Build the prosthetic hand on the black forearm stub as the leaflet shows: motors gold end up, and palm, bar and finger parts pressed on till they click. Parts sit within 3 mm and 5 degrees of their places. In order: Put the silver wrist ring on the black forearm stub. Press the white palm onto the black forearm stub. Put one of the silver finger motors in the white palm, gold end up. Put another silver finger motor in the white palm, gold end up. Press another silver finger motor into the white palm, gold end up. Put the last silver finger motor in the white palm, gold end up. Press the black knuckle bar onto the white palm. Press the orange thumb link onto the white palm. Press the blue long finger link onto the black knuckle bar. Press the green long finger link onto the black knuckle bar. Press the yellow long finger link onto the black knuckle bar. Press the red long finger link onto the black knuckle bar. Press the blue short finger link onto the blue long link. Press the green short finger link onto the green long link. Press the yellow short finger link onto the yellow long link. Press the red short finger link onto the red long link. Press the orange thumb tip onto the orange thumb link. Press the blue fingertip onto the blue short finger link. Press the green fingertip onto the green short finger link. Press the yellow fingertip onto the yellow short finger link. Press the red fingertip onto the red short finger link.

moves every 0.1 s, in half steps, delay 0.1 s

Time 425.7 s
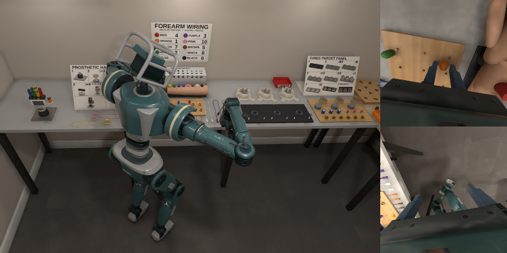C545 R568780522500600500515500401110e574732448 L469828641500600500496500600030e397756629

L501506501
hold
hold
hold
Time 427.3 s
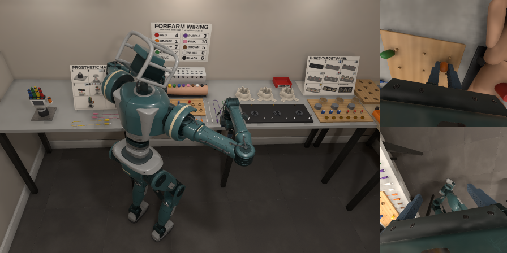C545 R568780522500600500515500401110e574732448 L469827641500600500496500600018e397756629

L500476500
L500478500
L500482500
L501484499
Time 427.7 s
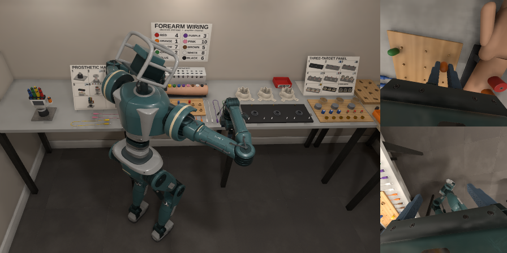C545 R568780522500600500515500401110e574732448 L469823641500600500496500600018e396754629

L500478500
L499466501
L493448499
L483432494
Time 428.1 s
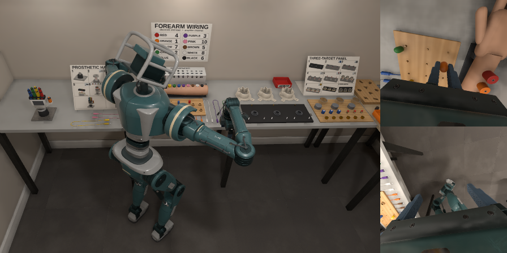C545 R568780522500600500515500401110e574732448 L469817641500600500496500600018e395752630

L465428490
L445434487
L431442481
L422450475
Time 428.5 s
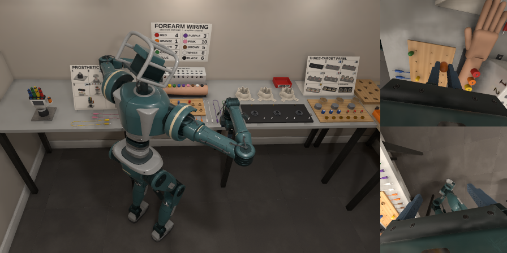C545 R568780522500600500515500401110e574732448 L460802639501600500496500600018e387746628

L418454474
L418454477
L421452480
L420452481
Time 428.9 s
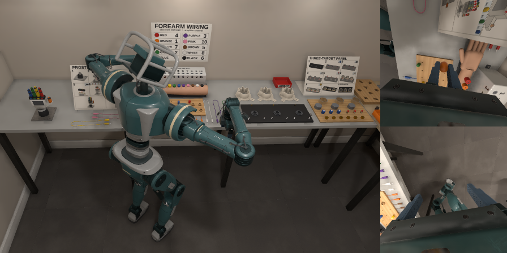C545 R568780522500600500515500401110e574732448 L442792634501600500496500600018e371739620

L418456483
L414460484
L412464485
L411466487
